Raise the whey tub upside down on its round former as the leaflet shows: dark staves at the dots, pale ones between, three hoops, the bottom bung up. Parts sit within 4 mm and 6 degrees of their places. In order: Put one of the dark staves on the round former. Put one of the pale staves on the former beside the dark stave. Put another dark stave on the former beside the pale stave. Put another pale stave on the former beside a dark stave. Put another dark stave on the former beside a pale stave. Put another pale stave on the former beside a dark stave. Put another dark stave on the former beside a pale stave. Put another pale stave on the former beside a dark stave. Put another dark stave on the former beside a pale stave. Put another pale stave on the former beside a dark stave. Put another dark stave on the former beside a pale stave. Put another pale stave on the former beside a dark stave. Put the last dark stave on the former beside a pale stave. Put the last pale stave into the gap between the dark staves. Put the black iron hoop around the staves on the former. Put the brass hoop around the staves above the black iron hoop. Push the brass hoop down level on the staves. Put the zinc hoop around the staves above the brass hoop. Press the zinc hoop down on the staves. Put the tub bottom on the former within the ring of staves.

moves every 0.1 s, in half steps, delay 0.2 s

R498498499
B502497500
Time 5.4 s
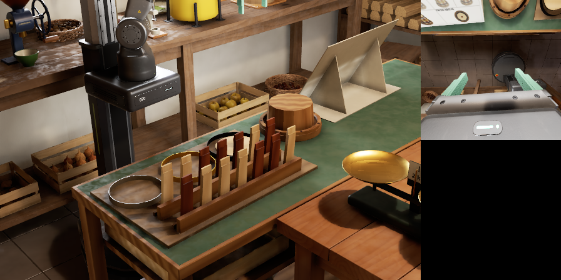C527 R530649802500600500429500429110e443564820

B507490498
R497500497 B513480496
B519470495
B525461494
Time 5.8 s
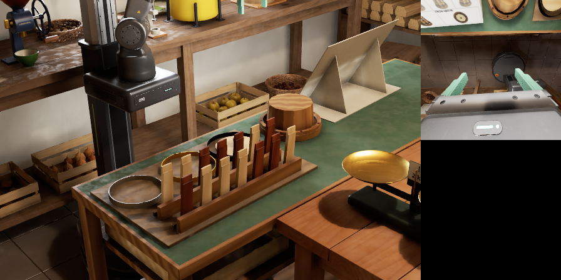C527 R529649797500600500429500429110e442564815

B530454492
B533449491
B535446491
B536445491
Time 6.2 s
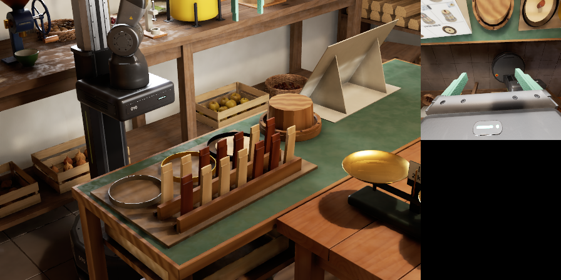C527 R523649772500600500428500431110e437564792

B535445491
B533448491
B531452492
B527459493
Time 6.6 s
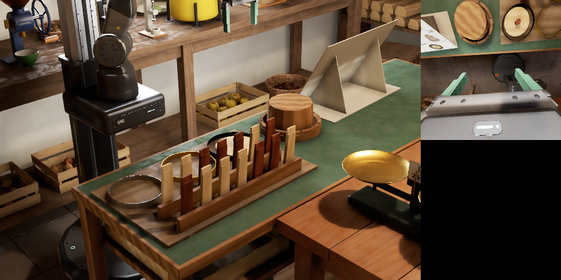C527 R516649741500600500426500433110e430564765

B522467494
B516475495
B509485497
hold
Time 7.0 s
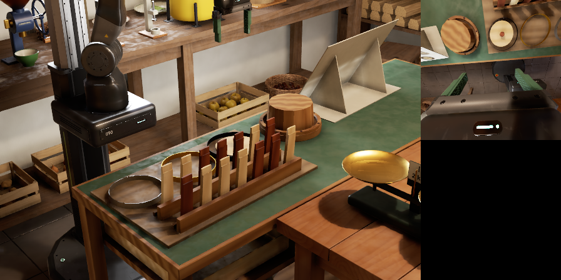C527 R510649721500600500424500434110e425564747

hold
hold
hold
hold
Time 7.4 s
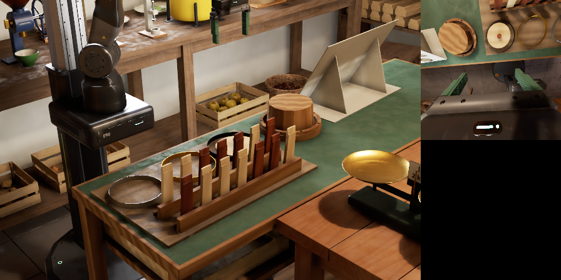C527 R510649721500600500424500435110e425564745

hold
hold
R501518503
R504536506
R504542506
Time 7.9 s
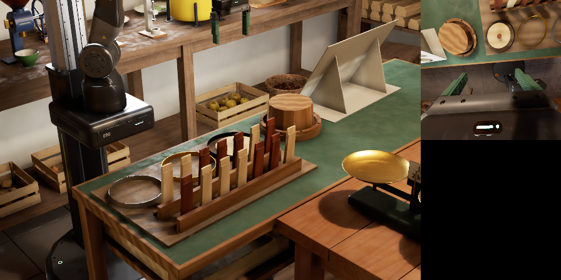C527 R510649720500600500424500435110e425564745

R505538504
R503532503
R501524503
R497516501
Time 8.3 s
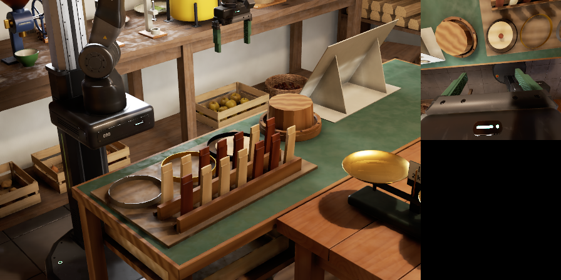C527 R511658722500600500424500435110e429565745

R497510501500500500460
R500504500500500500460
R498500499500500500460
R498498499
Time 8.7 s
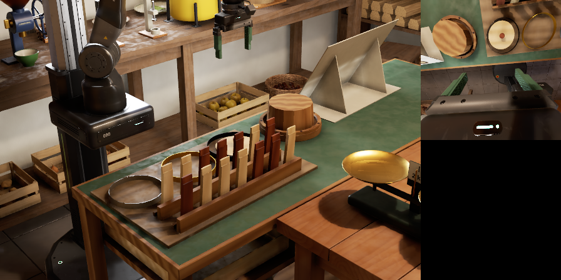C527 R511662722500600500424500435110e430566745

R498498499500500500460
R498498499500500500460
R498498499500500500460
R498498499501500498460
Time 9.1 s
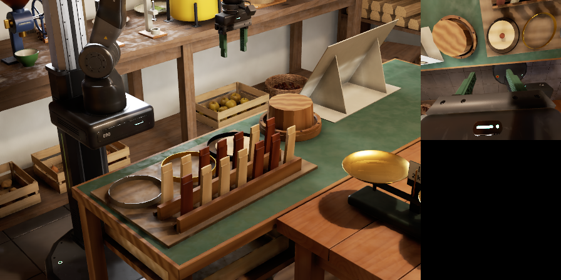C527 R512662722500600500424500435070e430566745

R498500499501500498476
R496500501500500500500
R497496501
R498482499
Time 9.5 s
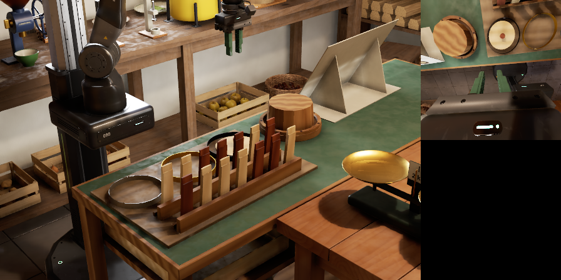C527 R512662722500600500424500435028e430566745

R498464499
R498438499
R500422500
R511426500
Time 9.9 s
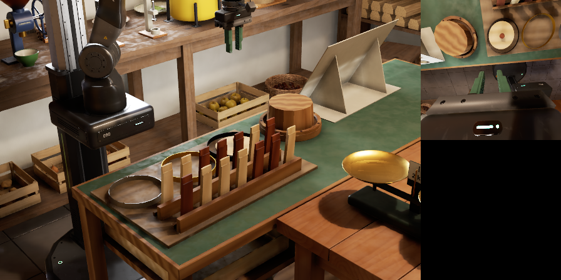C527 R512657722500600500424500435028e427565745

R527444501
R557468502
R587486502
R610494502
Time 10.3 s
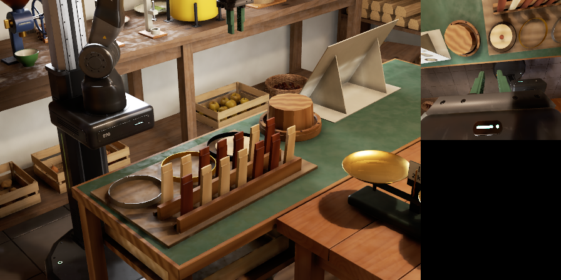C527 R516642722500600500424500435028e430566745

R622496504
R626496504
R626494504501498498500
R621494502
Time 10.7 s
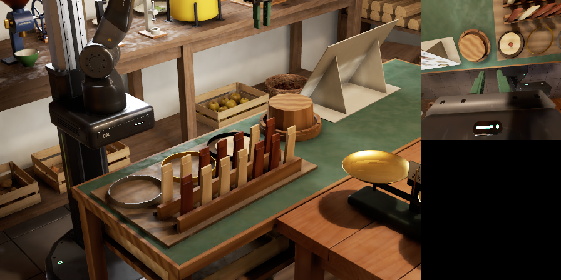C527 R540641723499600500424500435028e454576744

R616494502
R599494502
R580496504
R552496502499500497500
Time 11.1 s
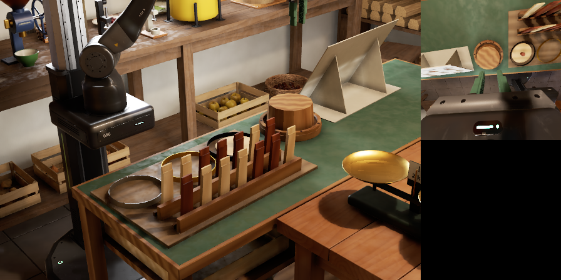C527 R567640724500600500425500434028e480596744

R523500502
R502498501
hold
hold
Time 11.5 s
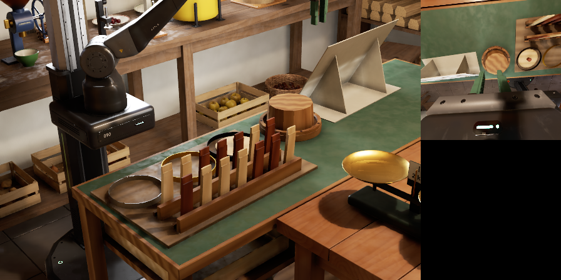C527 R577640724500600500425500434028e490608744

hold
hold
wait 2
R493496502
hold
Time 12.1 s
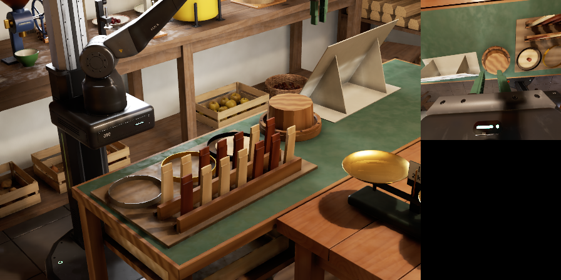C527 R577640724500600500425500434028e490608744

hold
hold
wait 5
R489508490
R479520475500504500500
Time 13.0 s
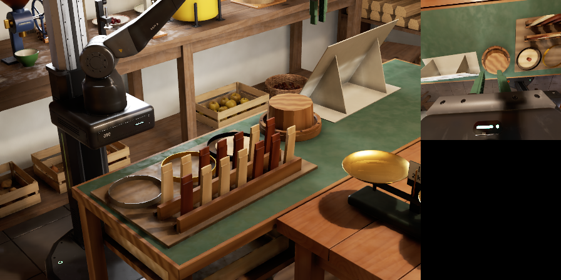C527 R576639724500600500425500434028e489607744

R463534455500520500500
R454548439498538499500
R445562424497558501500
R439570416499576504500
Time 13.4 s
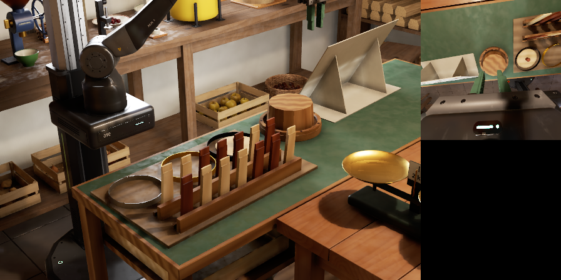C527 R571646717500600500419500442028e481597740

R436572413501584504500
R435572415501584504500
R437572415500584506500
R437572415501584504500
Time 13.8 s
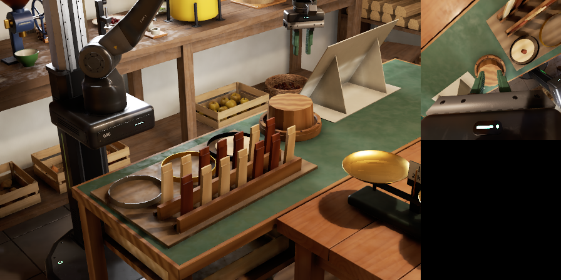C527 R559661699497600500400497494028e474592731

R437574415501584504500
R437572417501580504500
R445566424501560503500
R451558435500538500500
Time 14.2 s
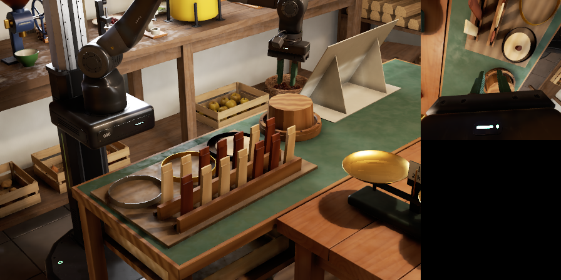C527 R547675683494600503412494547028e472592724

R466548458500518500500
R482536480500506500500
R491518495
hold
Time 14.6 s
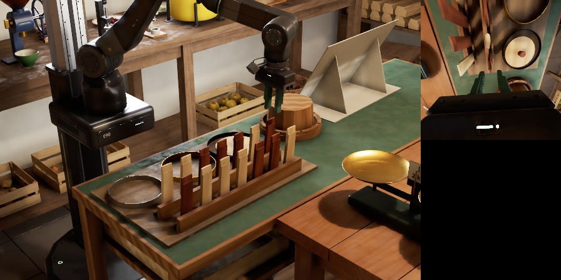C527 R537690669495600506432492573028e471595715

hold
R498498499
hold
hold
R500498500
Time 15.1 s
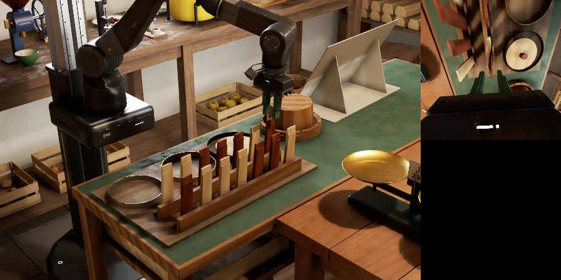C527 R537691668495600506432492573028e471595715

hold
hold
hold
R495516502
R494536504
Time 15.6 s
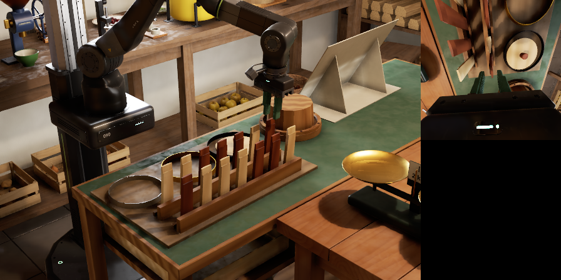C527 R537691668495600506432492573028e472595714

R493560506
R492572505
R492564504
R495546502500500500472
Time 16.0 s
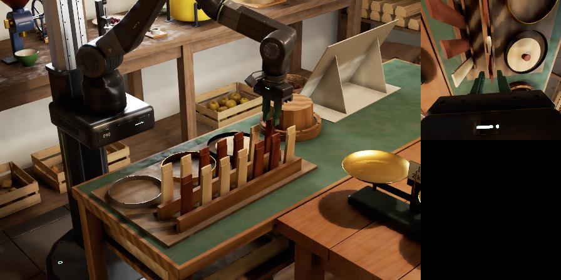C527 R537699669495600506432492573028e474597714

R497522501
hold
R497498501
hold
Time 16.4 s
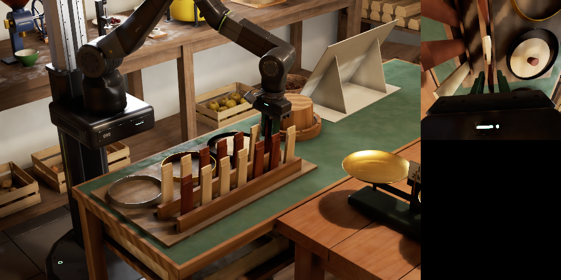C527 R536710669494600506432492573028e477601712

hold
R498496499
R498484499
R496466501
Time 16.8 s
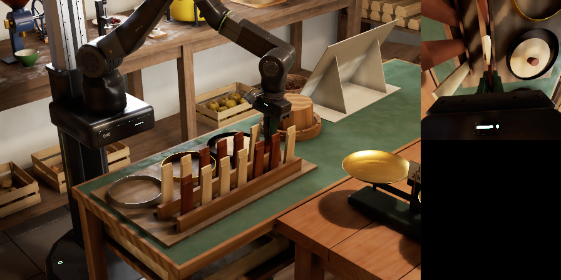C527 R536710669494600506432491573009e477601713

R490444509
R482428519
R474420542
R472424564
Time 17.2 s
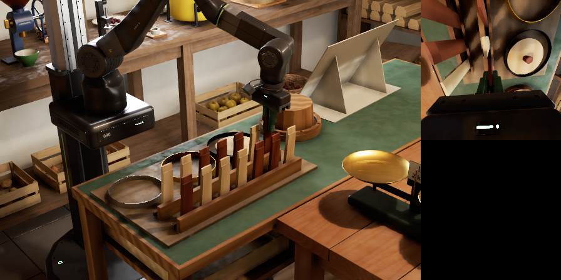C527 R534699671495600506432492573009e472595715

R482442589
R495460607
R506476617499502502500
R511484621
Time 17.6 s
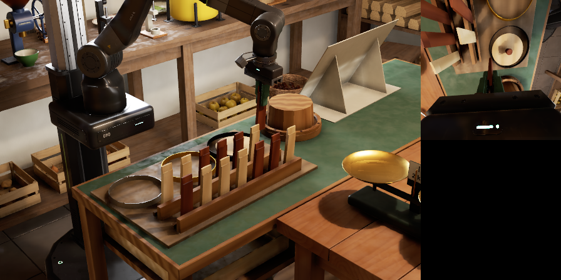C527 R531687686495600506432492573009e465586723

R513488622
R513488622
R515488623503502499500
R515488623
